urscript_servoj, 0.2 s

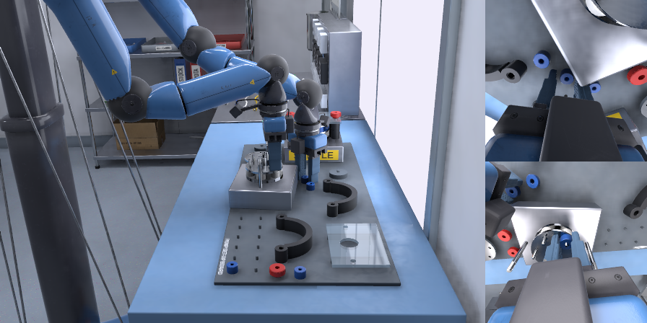R joints -20 13 88 0 -101 15, 491 -68 103, 0 0 -100, 8 -100 0, 21. L joints -20 33 43 0 -76 -116, 574 34 22, 0 0 -100, -69 72 0, 33. Torso joints 831. Base. Camera 509 -1213 560, -8 93 -37, 100 6 -5
servoj([-0.3464, 0.2270, 1.5440, -0.0014, -1.7694, 0.2622]) # right
rq_move(199) # right
servoj([-0.3521, 0.5733, 0.7454, 0.0014, -1.3199, -2.0234]) # left
rq_move(167) # left
set_torso([0.831])
set_base([0.000, 0.000, 0.0000])

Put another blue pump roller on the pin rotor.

servoj([-0.3487, 0.2274, 1.5423, -0.0015, -1.7683, 0.2642]) # right
rq_move(158) # right
servoj([-0.3516, 0.5744, 0.7424, 0.0016, -1.3182, -2.0169]) # left
rq_move(213) # left
set_base([0.000, 0.000, 0.0001])
